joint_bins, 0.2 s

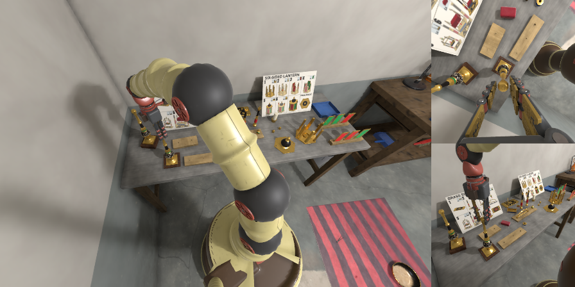R joints -13 15 24 81 -1 60 -90, 632 136 280, 1 -1 -100, -97 -23 0, 34. Torso joints 255. Camera 42 156 916, 50 -30 -81, -50 -86 0

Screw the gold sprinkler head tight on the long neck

128 128 128 127 128 128 93 36 128
